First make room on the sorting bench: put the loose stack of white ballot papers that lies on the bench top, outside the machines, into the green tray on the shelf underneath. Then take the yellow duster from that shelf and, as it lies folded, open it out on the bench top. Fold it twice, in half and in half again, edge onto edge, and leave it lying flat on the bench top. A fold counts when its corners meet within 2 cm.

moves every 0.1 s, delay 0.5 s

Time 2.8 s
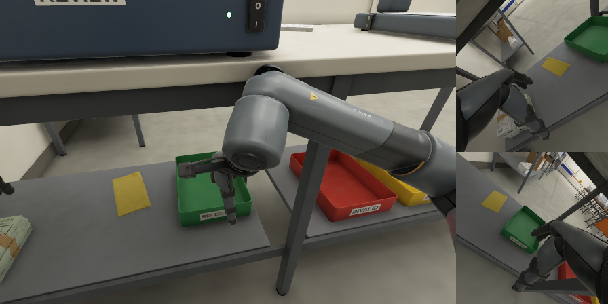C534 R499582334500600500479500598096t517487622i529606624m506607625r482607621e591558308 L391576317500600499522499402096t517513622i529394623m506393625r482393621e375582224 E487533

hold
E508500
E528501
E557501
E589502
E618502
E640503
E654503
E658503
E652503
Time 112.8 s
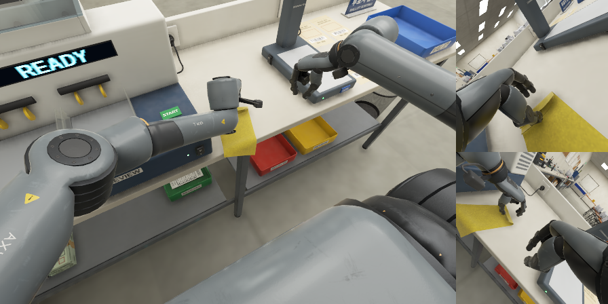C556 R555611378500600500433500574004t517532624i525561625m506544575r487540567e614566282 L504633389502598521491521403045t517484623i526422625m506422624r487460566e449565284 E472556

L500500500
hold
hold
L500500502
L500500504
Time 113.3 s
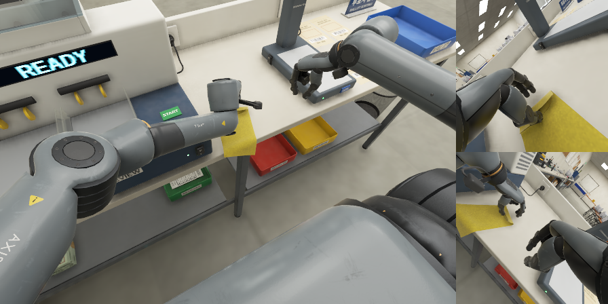C556 R555611378500600500433500574004t517532624i525561625m506544575r487540567e614566282 L504634389502598521491521403045t517484623i526422625m506422624r487460566e450566284 E472556

L500499504
L499499504
L500499502
hold
hold
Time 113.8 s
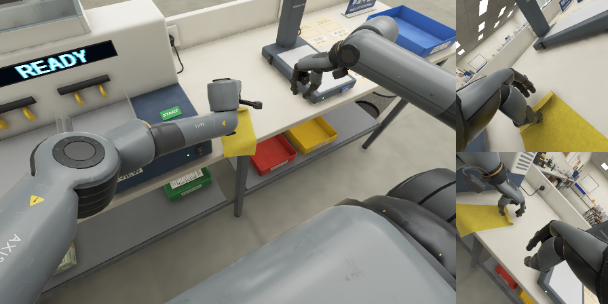C556 R555611378500600500433500574004t517532624i525561625m506544575r487540567e614566282 L504635389502598521491521403045t517484623i526422625m506422624r487460566e451566284 E472556

hold
R500499500
Re500504500 L500499500e498498502
Re500507500 Le496499503
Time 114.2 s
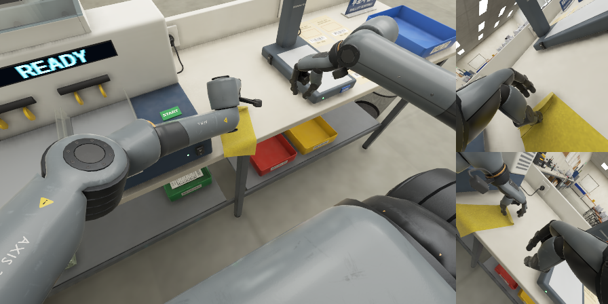C556 R555611378500600500433500574004t517532624i525561625m506544575r487540567e614566282 L504634390502598521491521403045t517484623i526422625m506422624r487460566e453566284 E472556

Re501509500 Le494502503
Re501510501 Le493504503
R500499500e501513501 L499499501e492505503
Re500514502 Le492506503
Re500515502 Le492506503
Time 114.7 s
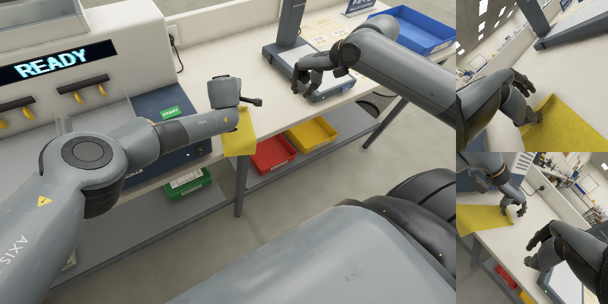C556 R555610378500600500433500574004t517532624i525561625m506544575r487540567e614565282 L504633391502598521491521403045t517484623i526422625m506422624r487460566e453565284 E472556

Re500516502 Le493506502
Re500516503 Le493507502
Re500514503 Le494507502
R500500500e500513503 L500500500e495506501
